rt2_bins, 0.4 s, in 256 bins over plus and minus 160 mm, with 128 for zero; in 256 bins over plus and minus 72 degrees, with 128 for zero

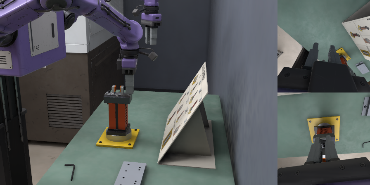R 463 15 204, 0 -1 -100, 22 -97 1, 14. L 459 338 331, 0 0 -100, 72 -69 0, 28. Base. Camera 838 -1147 593, -27 91 -31, 96 28 0

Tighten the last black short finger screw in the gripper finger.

0 125 132 128 128 128 178 218 128 128 128 128 128 128 179 128 128 128
